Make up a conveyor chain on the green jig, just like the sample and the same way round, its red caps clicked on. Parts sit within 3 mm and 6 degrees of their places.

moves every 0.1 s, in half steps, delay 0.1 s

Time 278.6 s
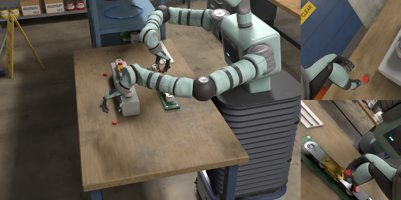C532 R503712660480598495596521519010t513528604i520553605m505549605e508661723 L450714575499600501600501495036t513485604i520436605m505437605e541672544

R500506500506500495500
R499508499507500493500
R500506500506502495500
R503504500503502497500
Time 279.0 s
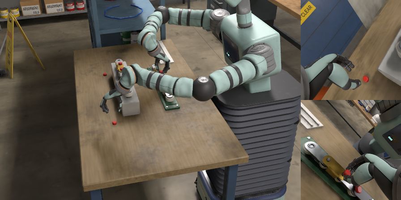C532 R503714660484599499597516520010t513528604i520553605m505549605e508661721 L450714575499600501600501495036t513485604i520436605m505437605e541672544

R503504500501500499500
hold
R500500500
R499500501
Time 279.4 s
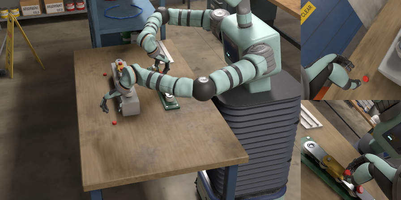C532 R503715660485599500597515520010t513528604i520553605m505549605e507662720 L450714575499600501600501495036t513485604i520436605m505437605e541672544

R499500501500500497500
R497500500500500489500
R496500498503500480500
R496500498505500473500
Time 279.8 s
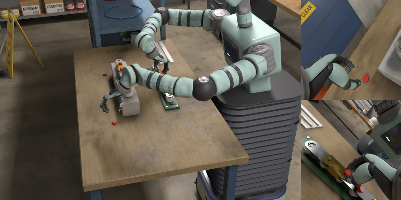C532 R502715660491600501598509520010t513528604i520553605m505549605e507662719 L450714575499600501600501495036t513485604i520436605m505437605e541672544

R499502499505500476500t501514495i499491497m500494497
R500502500503500486500t501512496i499492497m500495498
R501500501
R504498502
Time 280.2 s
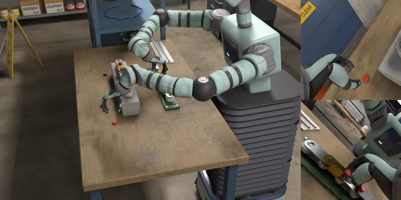C532 R502716660506600504598493520010t513528604i520552605m506549605e506663714 L449715575499600501600501495036t513485604i520436605m505437605e541672544

hold
hold
R501498501
Rt501509497i499494498m500496498
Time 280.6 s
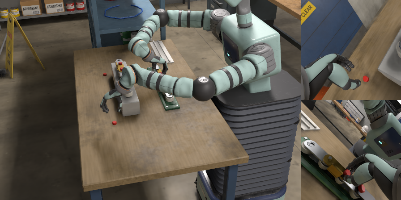C532 R502716660506600504598494520010t512528604i520552605m506549605e506663714 L450714575499600501600501495036t513485604i520436605m505437605e541672544

Rt500503499i500498499m500499499
Rt500499500i500501500m500501500
Rt500499500m500501500
Rt500499500i500502500m500502500
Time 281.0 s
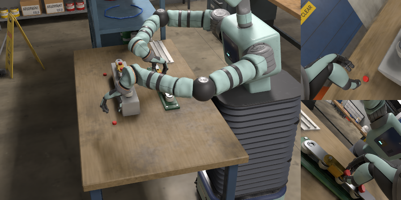C532 R502716660505600504598494520013t512526604i520553605m506550605e506663714 L450714575499600501600501495036t513485604i520436605m505437605e541672544

Rt500498500i500503500m500502500
Rt500494500i500506500m500508500
Rt500491500i500509500m500512500
Ri500506500m500509500
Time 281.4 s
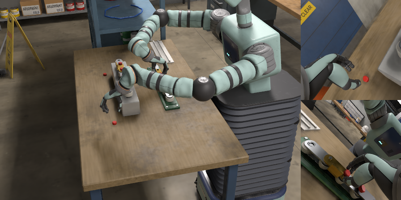C532 R502716660505600504598494520022t512522604i520558605m506556605e506663714 L450714575499600501600501495036t513485604i520436605m505437605e541672544

hold
Rt501498500
hold
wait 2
R503494500 L503512500
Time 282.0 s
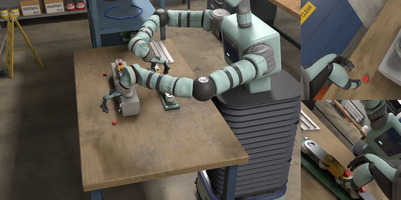C532 R502716660505600504598494520033t513516604i520562605m506562605e506663714 L450714575499600501600501495036t513485604i520436605m505437605e541672544

R503486500 L503528500
R503468500 L503530500
R501450501500498500500 L503526500
R491444505500492500500 L503520503
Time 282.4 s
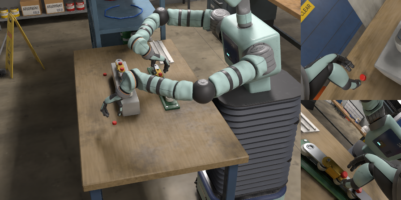C532 R502711660505600504598494520034t513516604i520562605m506562605e506661714 L450720575499600501600501495036t513485604i520436605m505437605e541675545

R480446508500482500500 L503512503
R467458515500474500500
R457470519499466501500t500499500
R451476521499464501500 L503498500
